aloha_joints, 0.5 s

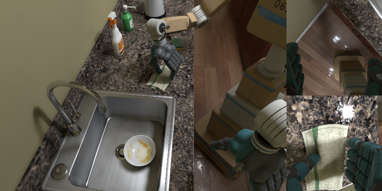R joints 17 31 93 -135 113 74, 456 -341 910, -10 19 -98, -46 86 22, 67, tips 0 -51 180, 43 42 184, 14 42 184, -14 42 184, -43 42 184. L joints 53 15 63 18 -114 99, 653 242 1037, 0 0 -100, 0 -100 0, 156, tips 0 97 180, 43 -93 183, 14 -93 183, -14 -93 183, -43 -93 183. Torso joints 629. Camera 974 258 1650, -32 -56 -77, -81 58 -8
[0.929, 0.264, 1.103, 0.306, -1.998, 1.733, 1.00, 0.000, 0.097, 0.180, 0.043, -0.093, 0.183, 0.014, -0.093, 0.183, -0.014, -0.093, 0.183, -0.043, -0.093, 0.183, 0.303, 0.533, 1.623, -2.365, 1.965, 1.283, 0.43, 0.000, -0.051, 0.180, 0.043, 0.042, 0.184, 0.014, 0.042, 0.184, -0.014, 0.042, 0.184, -0.043, 0.042, 0.184, 0.629]

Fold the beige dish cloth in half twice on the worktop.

[0.926, 0.265, 1.109, 0.307, -2.001, 1.734, 1.00, 0.000, 0.097, 0.180, 0.043, -0.093, 0.183, 0.014, -0.093, 0.183, -0.014, -0.093, 0.183, -0.043, -0.093, 0.183, 0.330, 0.543, 1.628, -2.396, 1.980, 1.284, 0.37, 0.000, -0.044, 0.180, 0.043, 0.040, 0.184, 0.014, 0.040, 0.184, -0.014, 0.040, 0.184, -0.043, 0.040, 0.184, 0.629]
